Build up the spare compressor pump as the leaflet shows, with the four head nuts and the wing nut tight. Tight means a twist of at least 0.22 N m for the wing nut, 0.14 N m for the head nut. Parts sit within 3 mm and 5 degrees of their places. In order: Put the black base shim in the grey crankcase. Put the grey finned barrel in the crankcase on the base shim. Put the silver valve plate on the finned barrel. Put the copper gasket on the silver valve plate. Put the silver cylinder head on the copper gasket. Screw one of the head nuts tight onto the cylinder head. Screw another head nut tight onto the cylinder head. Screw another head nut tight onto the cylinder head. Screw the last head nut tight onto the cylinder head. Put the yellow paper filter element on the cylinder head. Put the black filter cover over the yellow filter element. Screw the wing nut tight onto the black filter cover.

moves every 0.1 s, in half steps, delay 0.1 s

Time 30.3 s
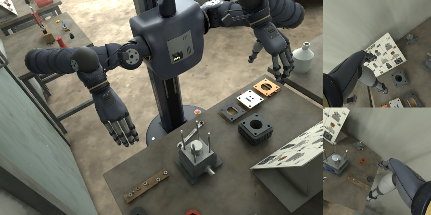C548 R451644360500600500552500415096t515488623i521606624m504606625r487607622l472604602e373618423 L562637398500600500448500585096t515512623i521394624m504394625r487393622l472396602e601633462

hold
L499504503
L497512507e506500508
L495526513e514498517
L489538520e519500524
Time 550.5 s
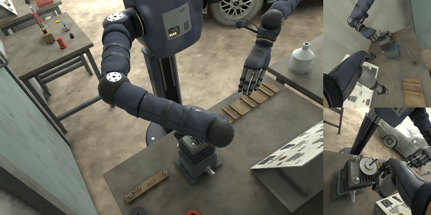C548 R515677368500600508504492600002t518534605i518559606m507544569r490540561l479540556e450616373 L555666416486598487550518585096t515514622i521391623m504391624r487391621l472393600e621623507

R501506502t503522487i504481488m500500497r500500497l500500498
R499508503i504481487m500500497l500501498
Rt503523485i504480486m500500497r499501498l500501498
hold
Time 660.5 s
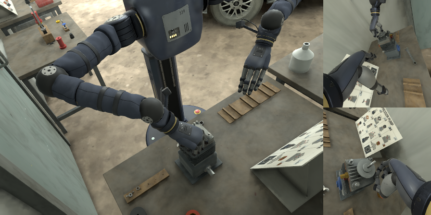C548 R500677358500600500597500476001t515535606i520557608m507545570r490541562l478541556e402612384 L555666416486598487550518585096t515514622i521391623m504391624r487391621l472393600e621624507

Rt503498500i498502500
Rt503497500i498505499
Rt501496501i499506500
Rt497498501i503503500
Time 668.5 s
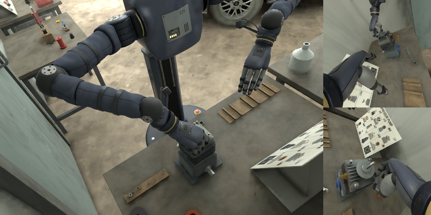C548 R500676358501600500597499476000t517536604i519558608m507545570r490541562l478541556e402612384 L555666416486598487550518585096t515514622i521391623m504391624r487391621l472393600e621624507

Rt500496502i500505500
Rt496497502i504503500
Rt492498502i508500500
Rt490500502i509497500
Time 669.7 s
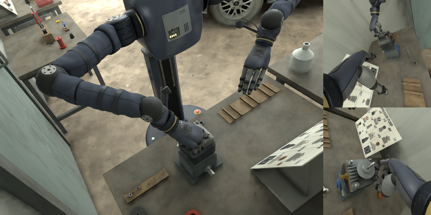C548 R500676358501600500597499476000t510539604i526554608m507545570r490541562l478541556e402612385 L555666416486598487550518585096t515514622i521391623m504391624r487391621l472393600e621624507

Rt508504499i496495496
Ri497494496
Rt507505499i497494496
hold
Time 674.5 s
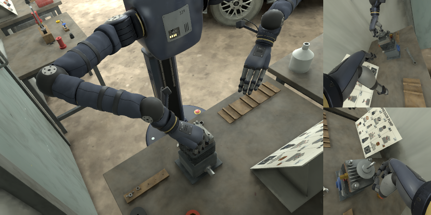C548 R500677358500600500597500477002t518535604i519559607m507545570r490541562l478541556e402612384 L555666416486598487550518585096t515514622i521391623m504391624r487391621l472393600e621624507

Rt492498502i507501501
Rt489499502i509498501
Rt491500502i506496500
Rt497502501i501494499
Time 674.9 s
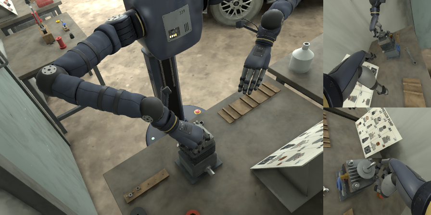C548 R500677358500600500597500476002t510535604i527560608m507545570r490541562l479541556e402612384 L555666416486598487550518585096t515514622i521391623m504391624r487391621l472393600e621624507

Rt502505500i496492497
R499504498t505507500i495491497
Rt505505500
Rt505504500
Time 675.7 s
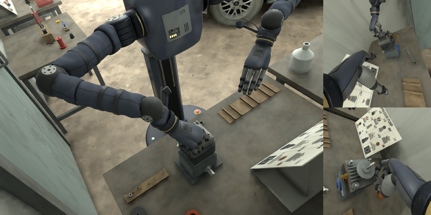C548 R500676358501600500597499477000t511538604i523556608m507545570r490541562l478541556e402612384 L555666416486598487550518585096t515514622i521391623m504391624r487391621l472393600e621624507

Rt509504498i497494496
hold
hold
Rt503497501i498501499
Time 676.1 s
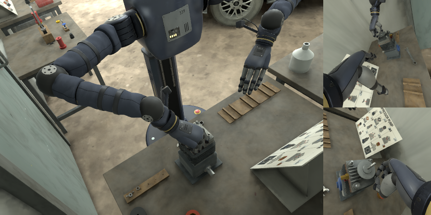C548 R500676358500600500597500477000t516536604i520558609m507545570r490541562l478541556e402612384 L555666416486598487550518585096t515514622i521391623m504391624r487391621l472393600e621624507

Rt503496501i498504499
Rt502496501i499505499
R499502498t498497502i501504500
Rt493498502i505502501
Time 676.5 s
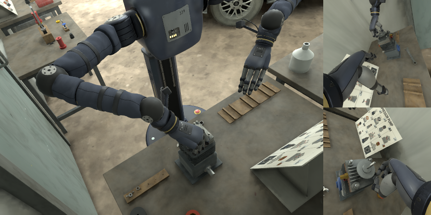C548 R500677358500600500597500477003t519534604i519560607m507545570r490541562l478541556e402612384 L555666416486598487550518585096t515514622i521391623m504391624r487391621l472393600e621624507

Rt490499502i509498501
Rt490500502i508496500
Rt495502501i503495499
Rt501505500i498493498
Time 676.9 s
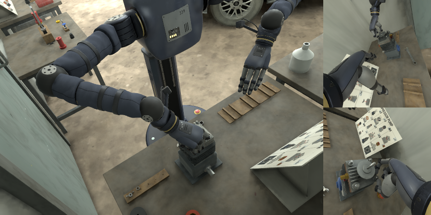C548 R500676358500600500597500476001t509535605i528559608m507545570r490541562l479541556e402612384 L555666416486598487550518585096t515514622i521391623m504391624r487391621l472393600e621624507

Rt505508498i495491497
Rt507506498
Ri496494497
hold
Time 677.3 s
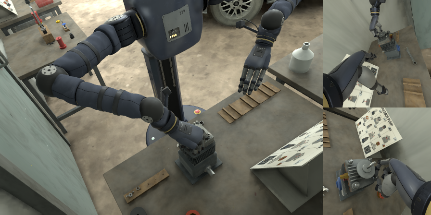C548 R500677358500600500597500476000t510537606i526555608m507545570r490541562l479541556e402612384 L555666416486598487550518585096t515514622i521391623m504391624r487391621l472393600e621624507

Rt506506497i496494496
Rt506506497i496494496
Rt507506496
Rt507507496i497494496
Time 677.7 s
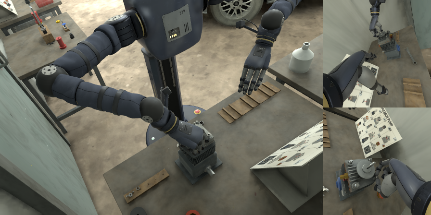C548 R500677358500600500597500476001t513535606i522557609m507545570r490541562l479541556e402612384 L555666416486598487550518585096t515514622i521391623m504391624r487391621l472393600e621624507

hold
Rt507508496
Rt505499499i499500499
Ri499503499
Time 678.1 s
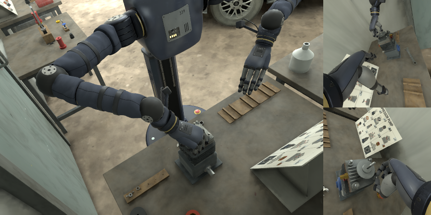C548 R500677358500600500597500477001t515534606i519558609m507545570r490541562l478541556e402612384 L555666416486598487550518585096t515514622i521391623m504391624r487391621l472393600e621624507

Rt504497499i499505499
Rt500498500i501504500
Rt495499500i504502500
Rt491501500i508499500
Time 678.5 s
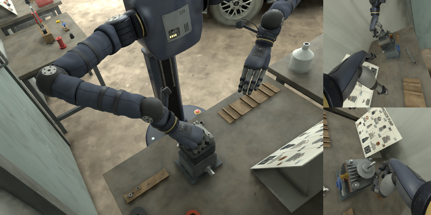C548 R500677358500600500597500476006t518532605i519562608m507545570r490541562l479541556e402612384 L555666416486598487550518585096t515514622i521391623m504391624r487391621l472393600e621624507

Rt490502500i509496500
Rt493503500i505495500
Rt499505500i500494499
Rt504508499i495492498
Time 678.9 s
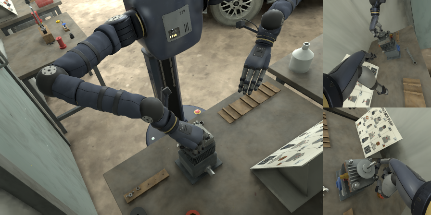C548 R500677358500600500597500476002t508534605i528558608m507545570r490541562l479541556e402612384 L555666416486598487550518585096t515514622i521391623m504391624r487391621l472393600e621624507

Rt506509498i495492497
Rt507506498
hold
Rt508505496
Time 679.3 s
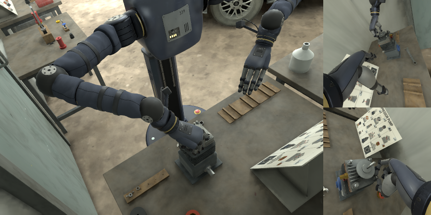C548 R500677358500600500597500476000t509537607i526556608m507545570r490541562l479541556e402612384 L555666416486598487550518585096t515514622i521391623m504391624r487391621l472393600e621624507

Ri496494496
Rt508506496i495494496
Rt509506496
Ri497494497
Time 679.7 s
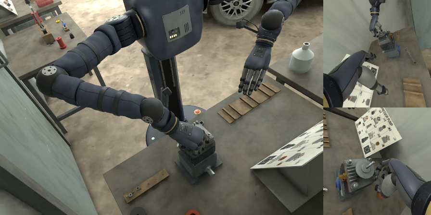C548 R500677357500600500597500476000t511536606i521556608m507545570r490541562l479541556e402612384 L555666416486598487550518585096t515514622i521391623m504391624r487391621l472393600e621624507

Rt509507496
hold
Rt506499499i500503500
Rt506497499i499506501
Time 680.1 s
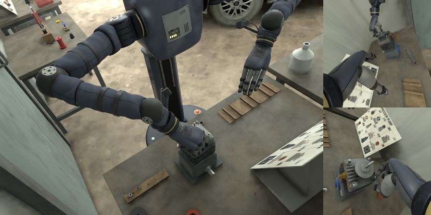C548 R500677357500600500597499476001t514535607i519556607m507545570r490541562l479541556e402612384 L555666416486598487550518585096t515514622i521391623m504391624r487391621l472393600e621624507

Rt505497499
Rt499498500i503503501
Rt492500500i507500500
Rt489502500i509497499
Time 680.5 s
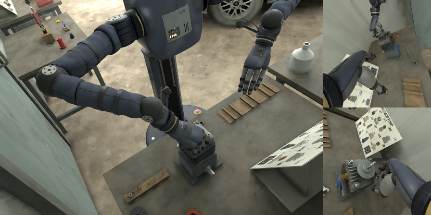C548 R500677358500600500597500476006t517532606i520562609m507545570r490541562l479541556e402612384 L555666416486598487550518585096t515514622i521391623m504391624r487391621l472393600e621624507

R499500498t492503500i507496499
Rt497504500i502495499
Rt503507499i497493498
Rt506509498i495491497
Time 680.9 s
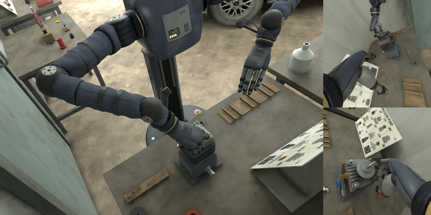C548 R500677358500600500597500476000t508535606i527557607m507545570r490541562l479541556e402612384 L555666416486598487550518585096t515514622i521391623m504391624r487391621l472393600e621624507

Rt507506498
Ri496494497
hold
hold
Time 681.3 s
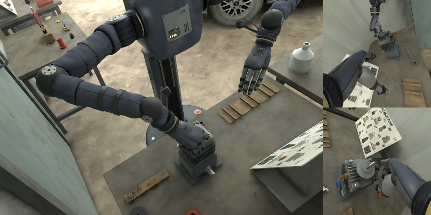C548 R500677358500600500597500477000t509537606i526556608m507545570r490541562l479541556e402612384 L555666416486598487550518585096t515514622i521391623m504391624r487391621l472393600e621624507

hold
Rt508506497i497494496
hold
Ri497494496
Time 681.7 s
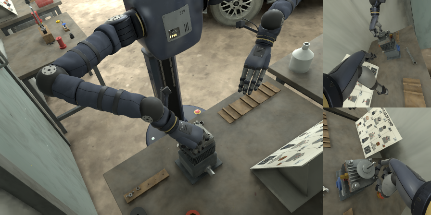C548 R500677358500600500597500477000t509536606i524556609m507545570r490541562l479541556e402612384 L555666416486598487550518585096t515514622i521391623m504391624r487391621l472393600e621624507

hold
Rt503499499i499500499
Rt501498499i500503499
Rt500497499i501504499
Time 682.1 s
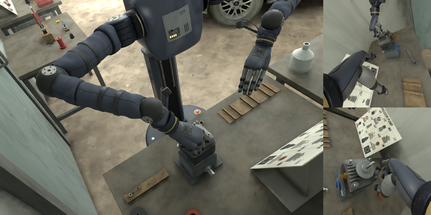C548 R500677357500600500597500477001t511535606i523558608m507545570r490541562l479541556e402612384 L555666416486598487550518585096t515514622i521391623m504391624r487391621l472393600e621624507

R499498503t499498500i502503500
Rt497499500i503500500
Rt496501500i504498500
Rt496501500i504498500
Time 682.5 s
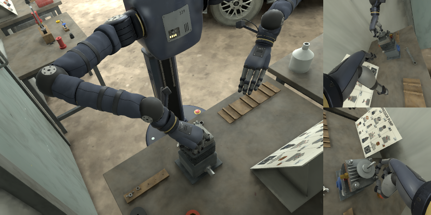C548 R500677358500600500597500476004t510533606i526560608m507545570r490541562l479541556e402612384 L555666416486598487550518585096t515514622i521391623m504391624r487391621l472393600e621624507

Rt498502500i501497500
Rt503505499i498494499
Rt506508498i495491497
Rt506508498i495492497
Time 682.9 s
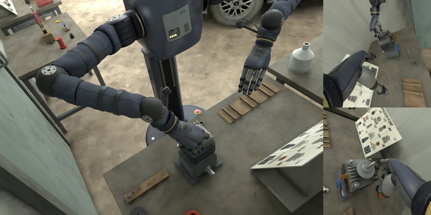C548 R500677358500600500597500476000t509537605i527555607m507545570r490541562l479541556e402612384 L555666416486598487550518585096t515514622i521391623m504391624r487391621l472393600e621624507

Rt506505498
hold
Ri496494496
hold
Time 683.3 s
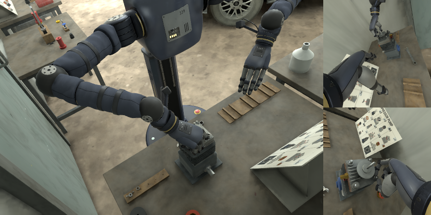C548 R500676358500600500597500477000t509537606i526555608m507545570r490541562l479541556e402612384 L555666416486598487550518585096t515514622i521391623m504391624r487391621l472393600e621624507

Rt507506497i497494496
R499502498
Rt507506497i497494496
hold
Rt507506497
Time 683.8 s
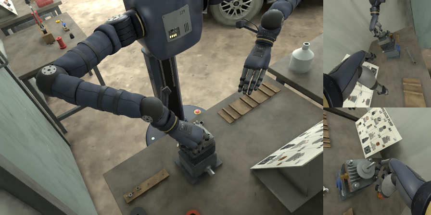C548 R500676358500600500597500477000t509536606i524557609m507545570r490541562l479541556e402612384 L555666416486598487550518585096t515514622i521391623m504391624r487391621l472393600e621624507

Rt501498500i501501499
Rt499498500i503503499
Ri503503499
Rt498498500i503502500
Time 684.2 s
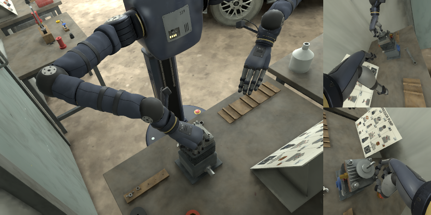C548 R500677358500600500597500476002t510535606i525559608m507545570r490541562l479541556e402612384 L555666416486598487550518585096t515514622i521391623m504391624r487391621l472393600e621624507

Rt497499500i502500500
Rt497500500i502498500
Rt498501500
Rt502504499i499496499
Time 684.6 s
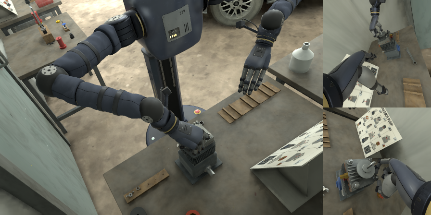C548 R500677358500600500597500476003t507534606i528559608m507545570r490541562l479541556e402612384 L555666416486598487550518585096t515514622i521391623m504391624r487391621l472393600e621624507

Rt505507498i496493498
Rt506509497i494491497
Rt506505499i496494498
hold
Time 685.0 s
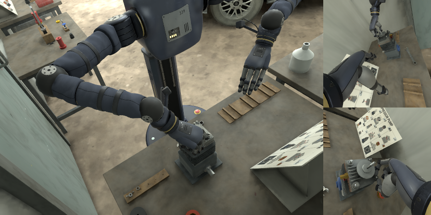C548 R500677358500600500597500476000t509537606i526555608m507545570r490541562l479541556e402612384 L555666416486598487550518585096t515514622i521391623m504391624r487391621l472393600e621624507

hold
hold
Rt506505497
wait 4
Rt504506497i497494496
Rt501501499i499499498
Rt499498499i502503499
Rt499497500i502504500
Rt502496500i500505500
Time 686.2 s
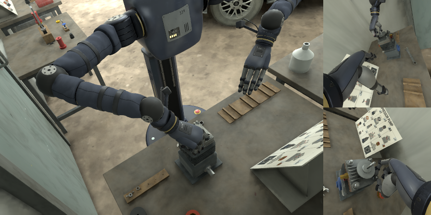C548 R500677358500600500597500477000t509537606i526556608m507545570r490541562l479541556e402612384 L555666416486598487550518585096t515514622i521391623m504391624r487391621l472393600e621624507

Rt506497500i496504500
Rt508497500i493503500
Rt501500500i499500500
Rt499500500i501500500m500500501r500500501l500500501
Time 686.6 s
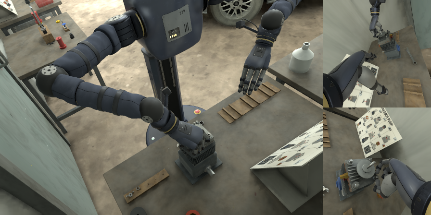C548 R500677358500600500597500476006t514532606i523562608m507545570r490541562l479541556e402612384 L555666416486598487550518585096t515514622i521391623m504391624r487391621l472393600e621624507

Rt501498501i497501500m500499504r500500502l500499503
Rt504497501i495502500m500499504l500498503
Rt503504501i496495500r500499503
Rt502505500i499495500
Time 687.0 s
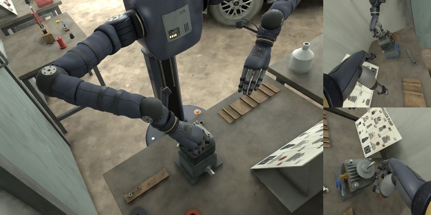C548 R500677358500600500597500476007t516531606i520563608m507544573r490541564l479540559e402612384 L555666416486598487550518585096t515514622i521391623m504391624r487391621l472393600e621624507

Ri500495500
Rt500498500i500497500
Rt501501498i501496498r500500499
Rt501502498i501496497m500500498r500500498l501501498
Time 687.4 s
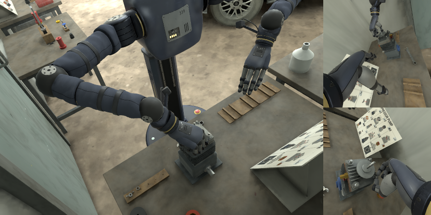C548 R500677358500600500597500476003t517533607i518558609m507544574r490540566l478539559e402612384 L555666416486598487550518585096t515514622i521391623m504391624r487391621l472393600e621624507

Rt501504498i501496497m500500497r500500497
Rm500500497r500500497l501500497
Rt500505498i501495498m500500497r500500497l500500498
Rm500500497r500500497l500500498
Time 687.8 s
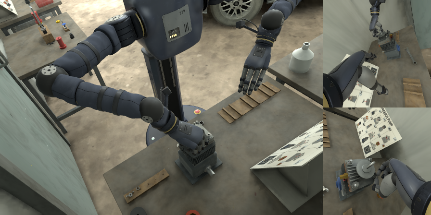C548 R500677358500600500597500476002t518534606i519558608m507544571r490540563l479539557e402612384 L555666416486598487550518585096t515514622i521391623m504391624r487391621l472393600e621624507

Rm500500497r500500497l500500498
Ri500494497m500500497r500500497l501501498
Rt501506497i501493497m500500497l500501498
Rt500507497m500500497r500501498l500501498
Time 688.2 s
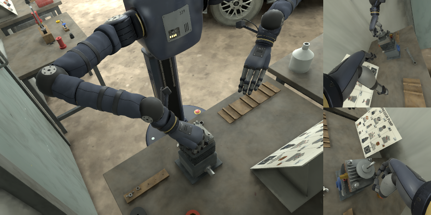C548 R500677358500600500597500476002t517534606i518558608m507544567r490540559l479540554e402612384 L555666416486598487550518585096t515514622i521391623m504391624r487391621l472393600e621624507

Rt501507497m500500497l500501498
Rt501508496i502492496m500501498r499501498
Rt501509495i502491495l500501499
Rm500501499r500501499
Rr500502499
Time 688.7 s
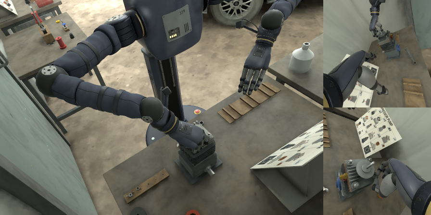C548 R500677357500600500597500476002t518534606i520558608m507545563r490541557l478542551e402612384 L555666416486598487550518585096t515514622i521391623m504391624r487391621l472393600e621624507

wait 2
Rt501509496i500492496m500500501r500500501l500500501
Rt500501499i500501499m500500502r500499502
Rt500498500i501505500m500500503r500499502l500499502
Rt498498500i503504500r500499502
Rt495499500i506502500m500500502r500500502l501499502
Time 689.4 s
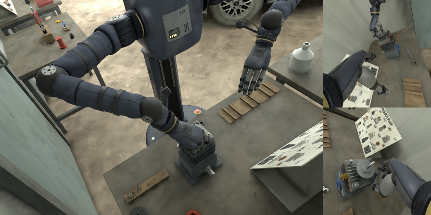C548 R500677358500600500597500476005t518533606i520561608m507545565r490542558l478541553e402612384 L555666416486598487550518585096t515514622i521391623m504391624r487391621l472393600e621624507

Rt492501500i508498500m500500502r500500502
Rt492502500
Rt497503500i502495500r500500501l500500501
Rt503507498i497491497m500500501
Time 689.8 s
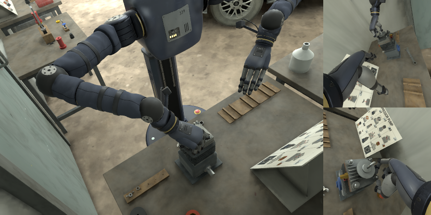C548 R500677358500600500597500476003t509534606i529560608m507545567r490542560l479541554e402612384 L555666416486598487550518585096t515514622i521391623m504391624r487391621l472393600e621624507

Rt507511496i494488495r500500501l500500501
Rt508509497i494491496m500500501
hold
Rt509508496i495492495
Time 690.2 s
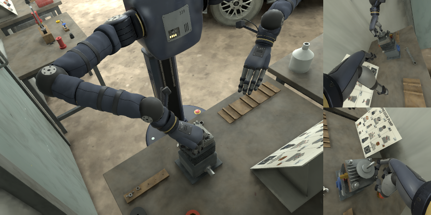C548 R500676358500600500597500477000t510536607i526555609m507545568r490542561l478541556e402612384 L555666416486598487550518585096t515514622i521391623m504391624r487391621l472393600e621624507

Rt510509495i496491494m500500501r500500501
Rt510509494l500500501
Rt510509494
Rt511510494
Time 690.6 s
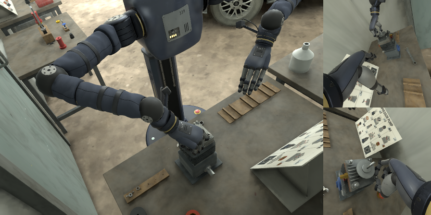C548 R500676358500600500597500477000t511536607i525556609m507545569r490542562l478541556e402612384 L555666416486598487550518585096t515514622i521391623m504391624r487391621l472393600e621624507

Ri496490494
hold
Rt508499499i495501499
Rt507498499i496503499
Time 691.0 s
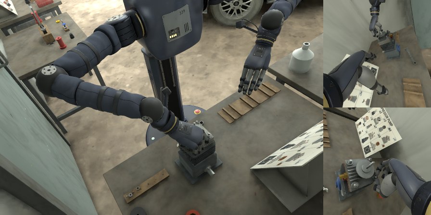C548 R500676357501600500597499477002t515534607i521558610m507545569r490542562l478541556e402612384 L555666416486598487550518585096t515514622i521391623m504391624r487391621l472393600e621624507

Rt506497499i498505499
Rt501498500i501504500
R500498500t495499500i505502500
Rt490501500i508499500
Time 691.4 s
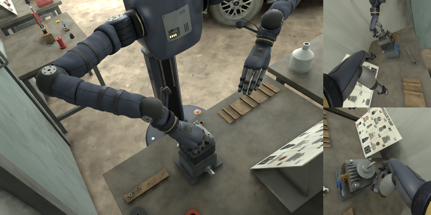C548 R500677358500600500597500476007t520532606i519562609m507545569r490542562l478541556e402612384 L555666416486598487550518585096t515514622i521391623m504391624r487391621l472393600e621624507

Rt490502500i509497500
Rt494503500i505495500
Rt500506499i499492498
Rt505510497i494489496
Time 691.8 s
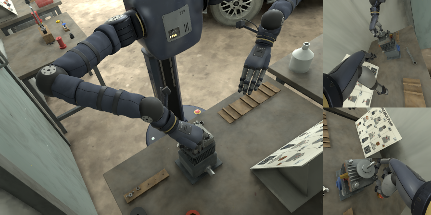C548 R500676358500600500597500476002t510534606i529558609m507545569r490542562l478541556e402612385 L555666416486598487550518585096t515514622i521391623m504391624r487391621l472393600e621624507

Rt507511496i494489495
Rt508508497
Rt508508496
Rt508508495i494492494
hold
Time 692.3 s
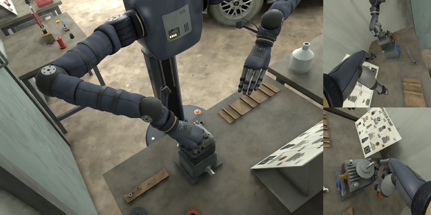C548 R500676358501600500597500476000t512537607i527555609m507545569r490542562l478541556e401612385 L555666416486598487550518585096t515514622i521391623m504391624r487391621l472393600e621624507

Rt508509494
R500502500t509510494
Rt510511493
hold
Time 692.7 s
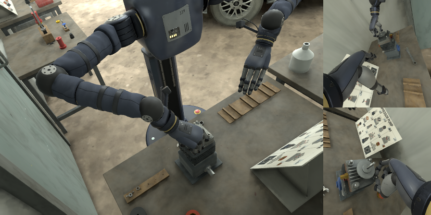C548 R500676358500600500597500477001t514535607i523557609m507545569r490542562l478541556e402612384 L555666416486598487550518585096t515514622i521391623m504391624r487391621l472393600e621624507

Ri497490494
Rt503499499i495502499
Rt503498499i496505499
Rt501496499
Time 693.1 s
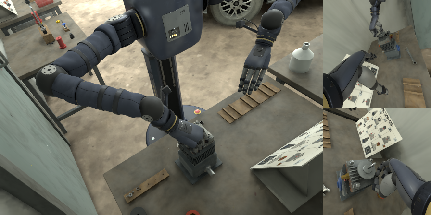C548 R500676359500600500597500477001t520535606i520558609m507545569r490542562l478541556e402612384 L555666416486598487550518585096t515514622i521391623m504391624r487391621l472393600e621624507

Rt496498500i503503500
R500498500t492500500i508500500
Rt489501501i510498500
Rt492502500i507496500
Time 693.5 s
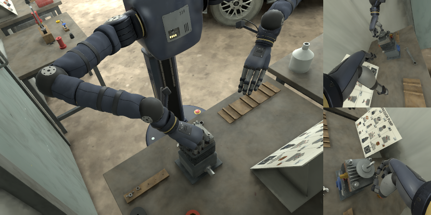C548 R500677358500600500597500476006t517532606i522562608m507545569r490542562l478541556e402612384 L555666416486598487550518585096t515514622i521391623m504391624r487391621l472393600e621624507

Rt497504500i501494499
Rt504509498i496491497
Rt507512496i493489495
Rt508508497
